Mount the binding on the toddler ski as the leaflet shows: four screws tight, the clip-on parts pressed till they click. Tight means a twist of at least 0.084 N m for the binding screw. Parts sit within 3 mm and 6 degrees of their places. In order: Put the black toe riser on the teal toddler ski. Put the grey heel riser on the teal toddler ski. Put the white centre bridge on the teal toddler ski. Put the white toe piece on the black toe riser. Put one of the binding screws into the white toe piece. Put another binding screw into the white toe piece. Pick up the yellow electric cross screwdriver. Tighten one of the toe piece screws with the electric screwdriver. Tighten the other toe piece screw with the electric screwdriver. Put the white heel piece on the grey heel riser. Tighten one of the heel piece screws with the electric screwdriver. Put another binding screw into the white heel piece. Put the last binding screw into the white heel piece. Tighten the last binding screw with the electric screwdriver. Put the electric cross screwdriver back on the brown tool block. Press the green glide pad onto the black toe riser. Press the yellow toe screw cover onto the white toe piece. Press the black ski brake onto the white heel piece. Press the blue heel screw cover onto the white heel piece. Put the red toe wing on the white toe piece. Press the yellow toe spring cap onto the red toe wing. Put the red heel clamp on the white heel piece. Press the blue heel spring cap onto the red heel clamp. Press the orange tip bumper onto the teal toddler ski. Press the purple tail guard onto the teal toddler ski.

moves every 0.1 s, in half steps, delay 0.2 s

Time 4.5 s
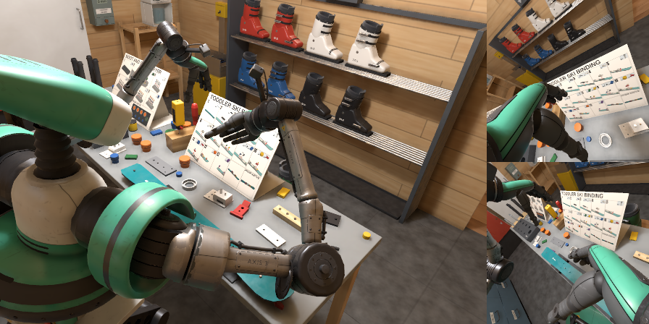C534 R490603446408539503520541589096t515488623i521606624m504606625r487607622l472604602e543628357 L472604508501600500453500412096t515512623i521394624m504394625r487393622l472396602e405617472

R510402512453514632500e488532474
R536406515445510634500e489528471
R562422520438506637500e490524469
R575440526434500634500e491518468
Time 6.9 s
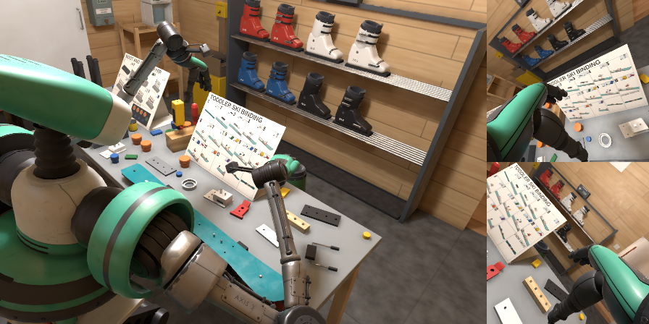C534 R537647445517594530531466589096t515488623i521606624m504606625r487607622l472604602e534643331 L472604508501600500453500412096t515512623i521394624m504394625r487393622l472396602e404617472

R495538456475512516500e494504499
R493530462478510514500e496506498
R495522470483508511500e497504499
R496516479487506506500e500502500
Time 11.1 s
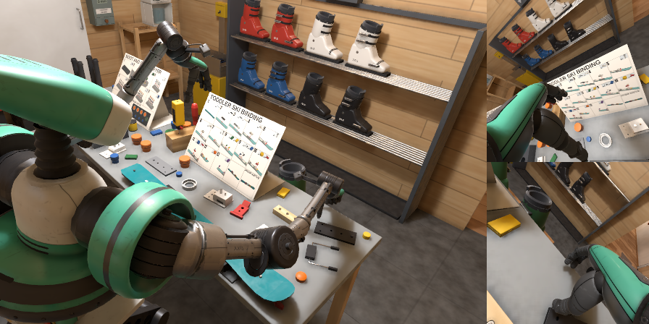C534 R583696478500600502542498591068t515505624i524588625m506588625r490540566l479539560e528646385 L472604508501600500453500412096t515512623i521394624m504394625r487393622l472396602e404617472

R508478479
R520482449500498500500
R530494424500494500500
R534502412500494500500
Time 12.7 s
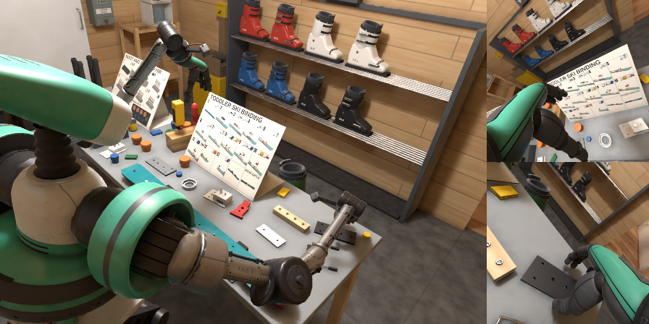C534 R592697456500600502538498592068t515505624i524588625m506588625r490540566l479539560e533649366 L472603508501600500453500412096t515512623i521394624m504394625r487393622l472396602e405617472

R500512500
R502512499
R500512500
R500510500
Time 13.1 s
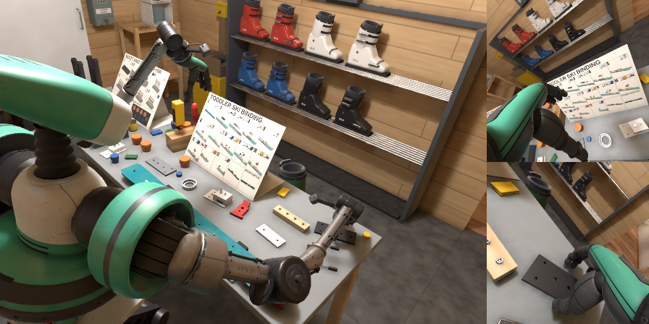C534 R592700456500600502538498593068t515505624i524588625m506588625r490540566l479539560e532650367 L472603508501600500453500412096t515512623i521394624m504394625r487393622l472396602e405617472

R499510498
R500500500
hold
R500500500
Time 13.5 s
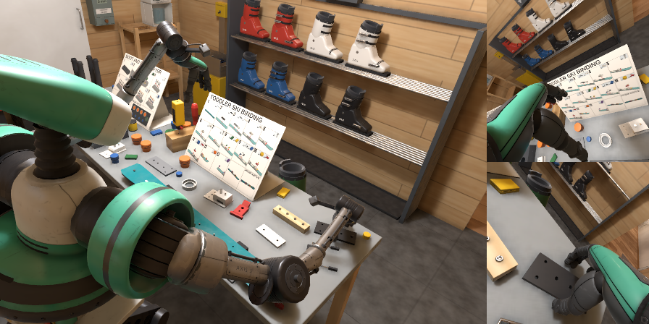C534 R592701456501600502538498593068t515505624i524588625m506588625r490540566l479539560e532650367 L472603508501600500453500412096t515512623i521394624m504394625r487393622l472396602e405617472

hold
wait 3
R499498498
R499490498
R500482500
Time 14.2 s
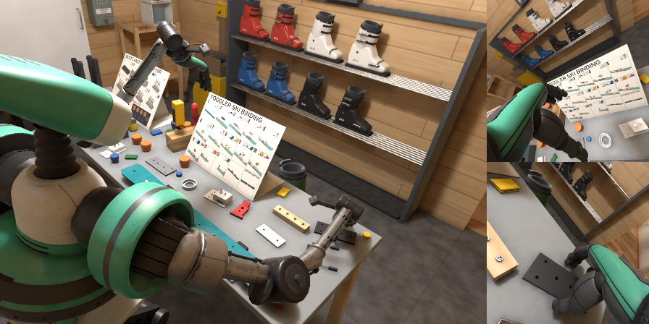C534 R592701456500600502538498593068t515505624i524588625m506588625r490540566l479539560e532650367 L472603508501600500453500412096t515512623i521394624m504394625r487393622l472396602e405617472

R500478500
R500482500
R500490500
hold
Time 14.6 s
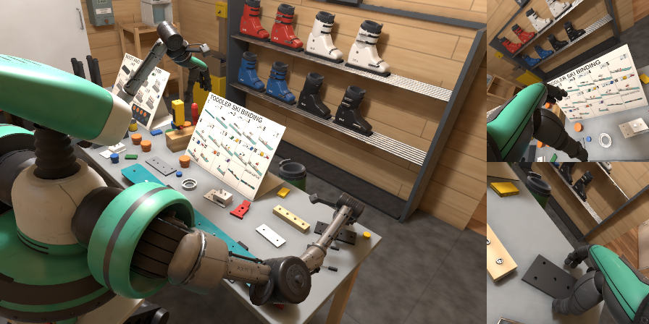C534 R592698456501600502538498593068t515505624i524588625m506588625r490540566l479539560e532650367 L472603508501600500453500412096t515512623i521394624m504394625r487393622l472396602e405617472

hold
R500488500
R501482497
R501494497
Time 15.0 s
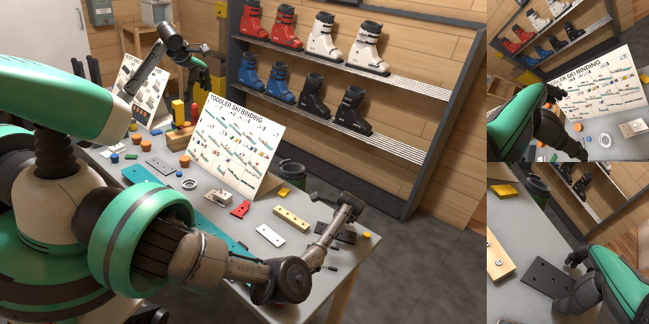C534 R592697456500600502538498593068t515505624i524588625m506588625r490540566l479539560e533649366 L472604508501600500453500412096t515512623i521394624m504394625r487393622l472396602e405617472

R500514500
R498516501
hold
hold
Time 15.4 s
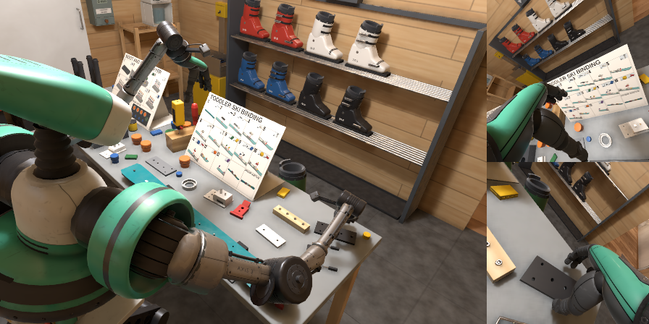C534 R592697456500600502538498593068t515505624i524588625m506588625r490540566l479539560e533649366 L472603508501600500453500412096t515512623i521394624m504394625r487393622l472396602e405617472

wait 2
R500500500
R500504500501500502500
R500508500
R502512499
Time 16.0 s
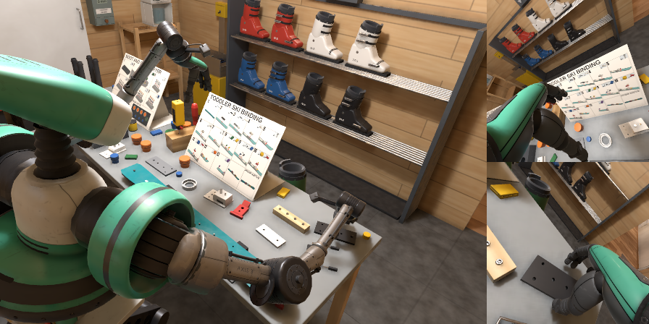C534 R592698456500600502538498593068t515505624i524588625m506588625r490540566l479539560e532650366 L472603508501600500453500412096t515512623i521394624m504394625r487393622l472396602e405617472

R502512499
R500510500
R498510501
R498510501
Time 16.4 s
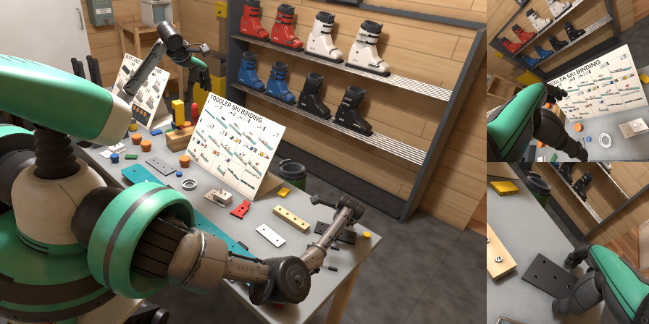C534 R592700456500600502538498593068t515505624i524588625m506588625r490540566l479539560e532650367 L472603508501600500453500412096t515512623i521394624m504394625r487393622l472396602e405617472

R500508500
R500500500
hold
hold
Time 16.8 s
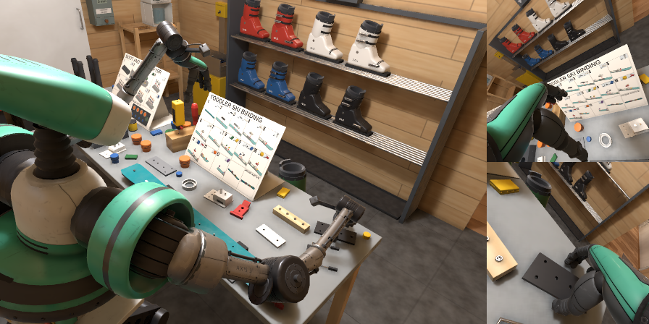C534 R592701456500600502538498592068t515505624i524588625m506588625r490540566l479539560e532650367 L472603508501600500453500412096t515512623i521394624m504394625r487393622l472396602e405617472

hold
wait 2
R499500498t499501500
R499498498
R499490498
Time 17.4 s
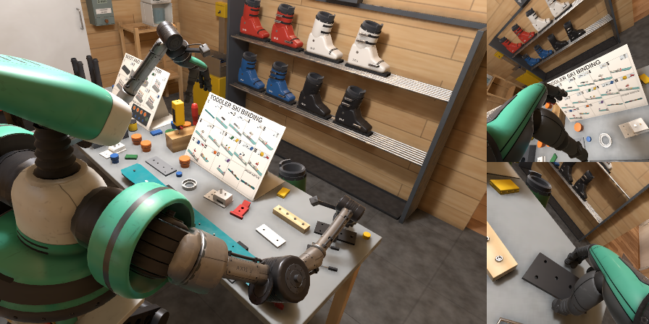C534 R592701456500600502538498593068t515505624i524588625m506588625r490540566l479539560e532650367 L472603508501600500453500412096t515512623i521394624m504394625r487393622l472396602e405617472

R500482500
R500478500
R500480500502500499500
R500488500t500499500
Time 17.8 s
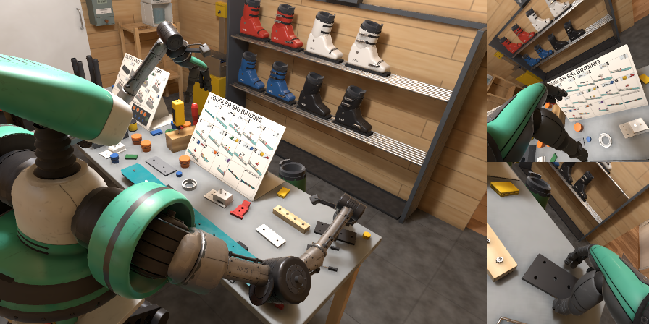C534 R592699456500600502538498592068t515506624i524588625m506588625r490540566l479539560e532650367 L472603508501600500453500412096t515512623i521394624m504394625r487393622l472396602e405617472

hold
R500498500
hold
R500498500
R500490500
R499484498498500501500
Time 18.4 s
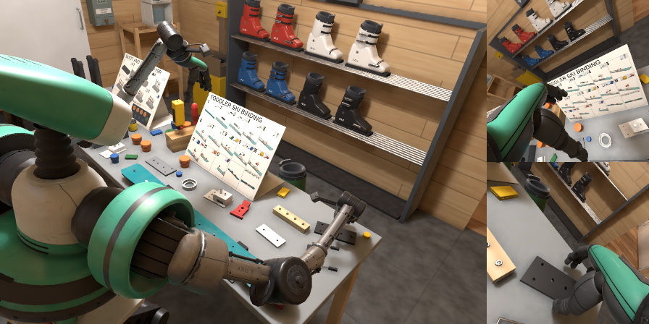C534 R592697456500600503538497592068t514505624i524588625m506588625r490540566l479539560e532650366 L472604508501600500453500412096t515512623i521394624m504394625r487393622l472396602e405617472

R499496498
R500514500
R500516500
hold
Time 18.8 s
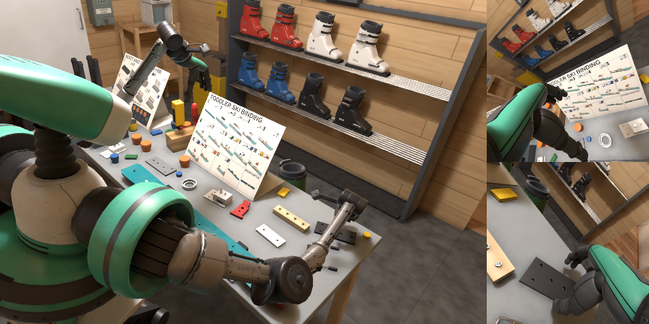C534 R592695456500600502538498592068t514505624i524588625m506588625r490540566l479539560e533649366 L472603508501600500453500412096t515512623i521394624m504394625r487393622l472396602e405617472

hold
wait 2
R500500500
R498504501499500498500
R498508501
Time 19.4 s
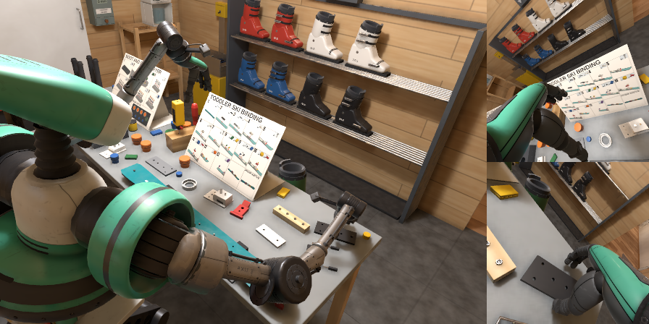C534 R592697456500600502538498592068t514505624i524588625m506588625r490540566l479539560e532649367 L472603508501600500453500412096t515512623i521394624m504394625r487393622l472396602e405617472

R498512501
R500512500
R500512500
R500510500
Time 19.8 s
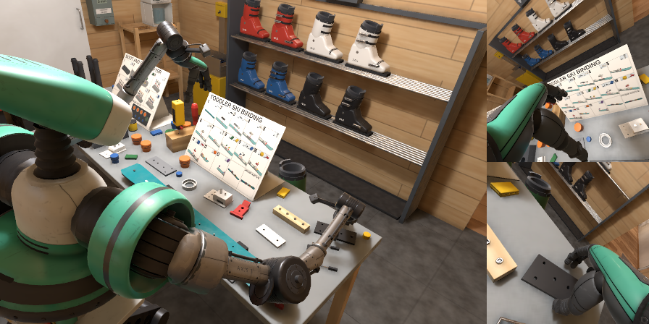C534 R592699456500600502538498593068t514505624i524588625m506588625r490540566l479539560e532650367 L472603508501600500453500412096t515512623i521394624m504394625r487393622l472396602e405617472

R498510501
R498508501
R500500500
Rt501501500
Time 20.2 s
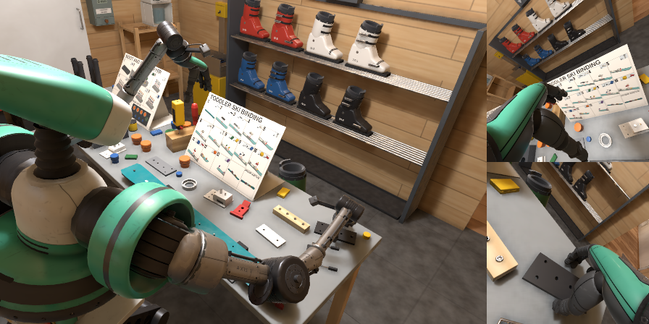C534 R592701456500600502538498593069t514505624i524588625m506588625r490540566l479539560e532650367 L472603508501600500453500412096t515512623i521394624m504394625r487393622l472396602e405617472

hold
R499498498t501501500
hold
hold
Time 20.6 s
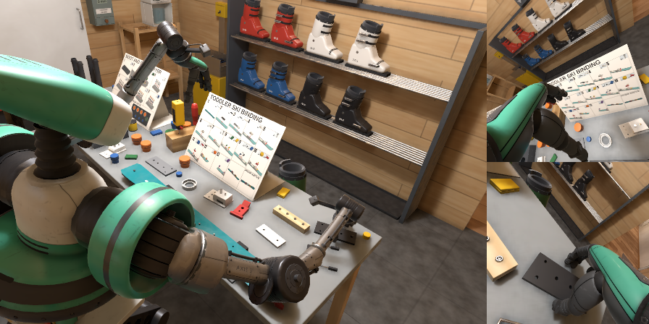C534 R592701456500600501538499593069t515505624i524588625m506588625r490540566l479539560e532650368 L472604508501600500453500412096t515512623i521394624m504394625r487393622l472396602e405617472

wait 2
R500490500
R500482500
R500478500
R500482500
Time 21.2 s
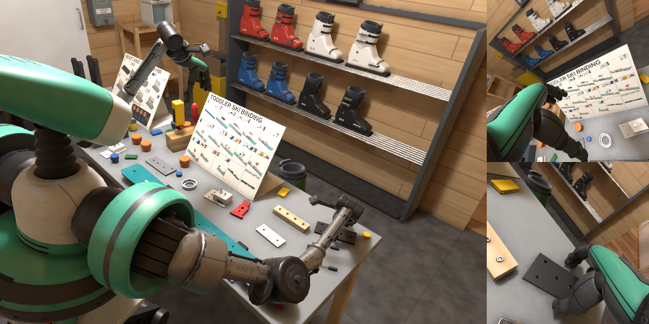C534 R592700456500600502538498592068t515505624i524588625m506588625r490540566l479539560e532650367 L472604508501600500453500412096t515512623i521394624m504394625r487393622l472396602e405617472

R500488500
hold
hold
hold
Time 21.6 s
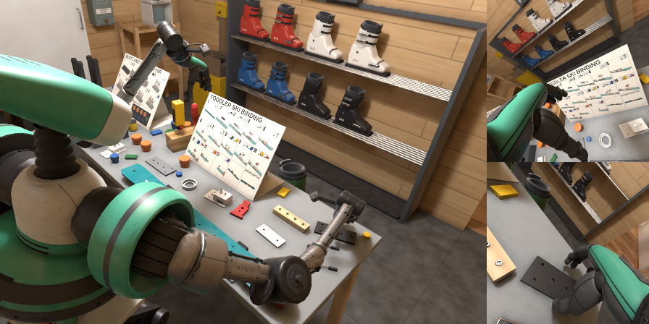C534 R592697456500600502538498593068t515505624i524588625m506588625r490540566l479539560e532649367 L472603508501600500453500412096t515512623i521394624m504394625r487393622l472396602e405617472

R499490498502502499500
R498484497
R499496498
R500514500
R498514501
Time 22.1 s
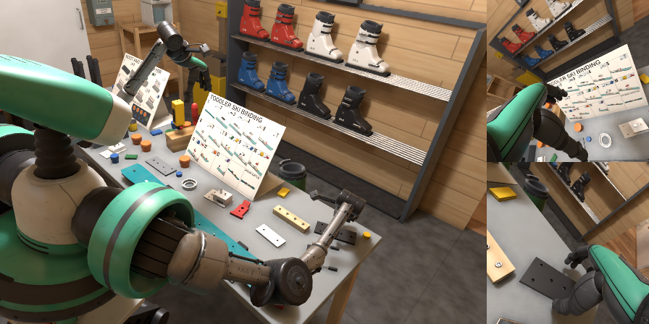C534 R592695456501600502539498592068t515505624i524588625m506588625r490540566l479539560e533649365 L472603508501600500453500412096t515512623i521394624m504394625r487393622l472396602e405617472

hold
hold
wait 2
R502500499
R502504499
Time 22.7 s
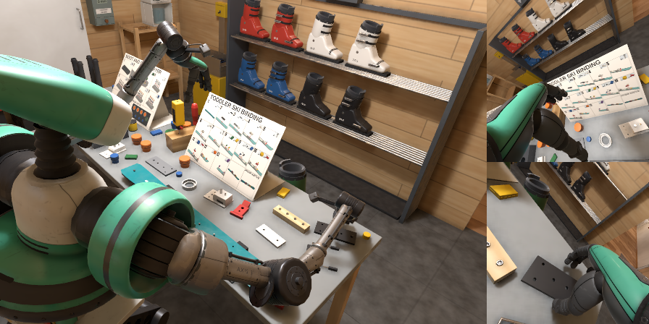C534 R592697456501600502539498592068t515505624i524588625m506588625r490540566l479539560e532650366 L472603508501600500453500412096t515512623i521394624m504394625r487393622l472396602e405617472

R503508501499498503500
R501512502
R501512502
R500512500
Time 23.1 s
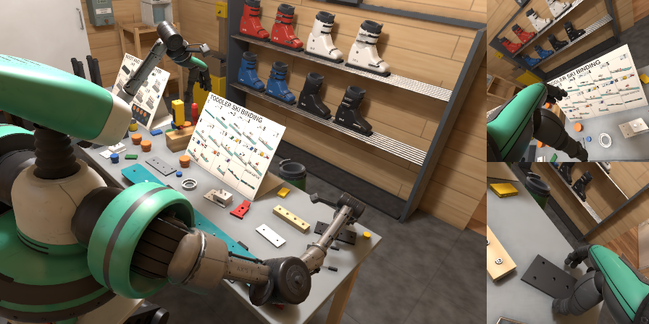C534 R592699456500600502538498592068t515505624i524588625m506588625r490540566l479539560e532650366 L472603508501600500453500412096t515512623i521394624m504394625r487393622l472396602e405617472

R500510500
R499510498
R499508498
R500500500
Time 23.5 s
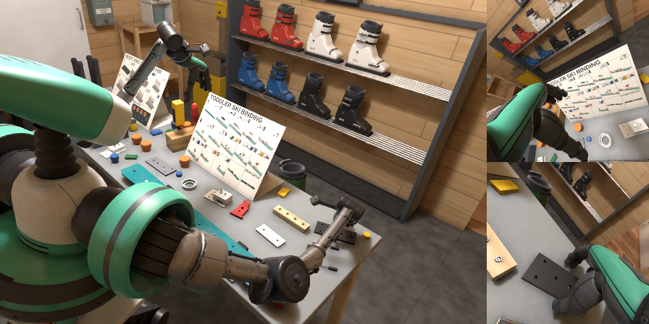C534 R592701456500600502538498593068t515505624i524588625m506588625r490540566l479539560e532650368 L472603508501600500453500412096t515512623i521394624m504394625r487393622l472396602e405617472

hold
hold
hold
hold
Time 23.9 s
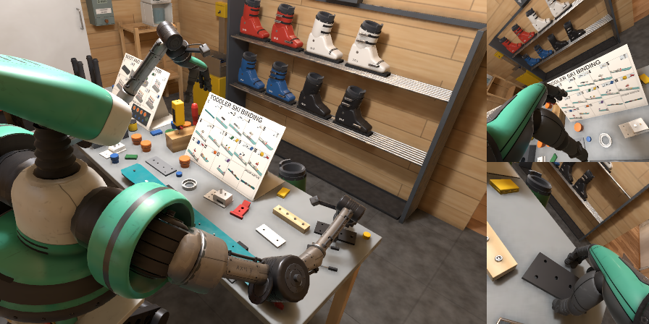C534 R592701456499600502538499593068t515505624i524588625m506588625r490540566l479539560e532650368 L472604508501600500453500412096t515512623i521394624m504394625r487393622l472396602e404617472

hold
R499500498
R499498498
R499490498
R500482500
R500478500
R500480500
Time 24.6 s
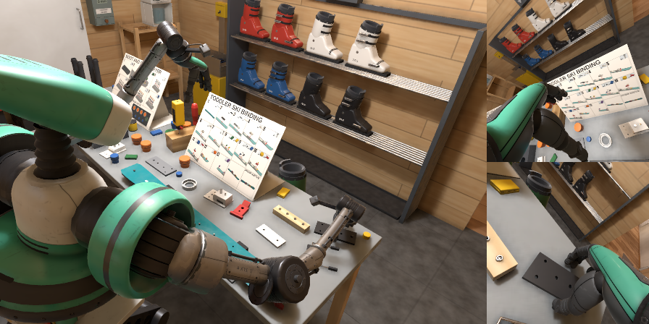C534 R592701456500600502538498593068t515506624i524588625m506588625r490540566l479539560e532650367 L472604508501600500453500412096t515512623i521394624m504394625r487393622l472396602e405617472

R500488500
hold
hold
hold
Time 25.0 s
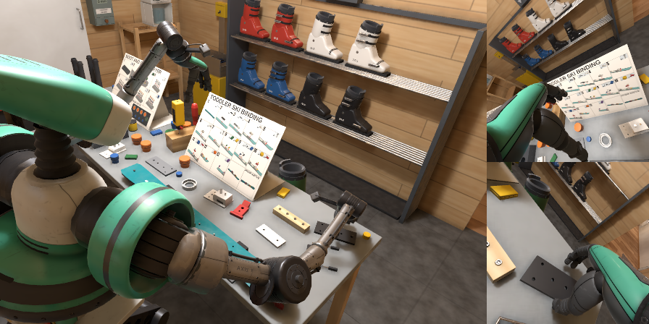C534 R592697456500600502538498592068t515506624i524588625m506588625r490540566l479539560e532649367 L472603508501600500453500412096t515512623i521394624m504394625r487393622l472396602e405617472

R496484498
R493474497
R493488497
R493510497
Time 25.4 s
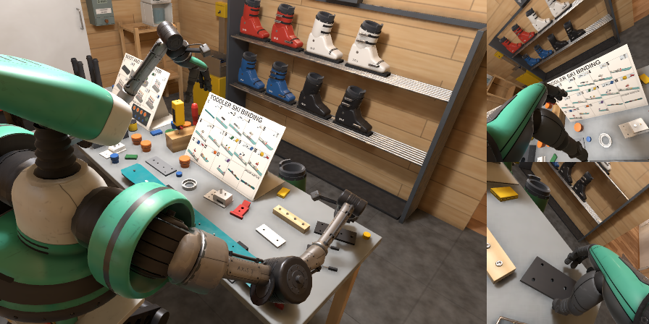C534 R592695456500600502538498592068t515506624i524588625m506588625r490540566l479539560e533649366 L472604508501600500453500412096t515512623i521394624m504394625r487393622l472396602e405617472

R494514499
hold
hold
hold
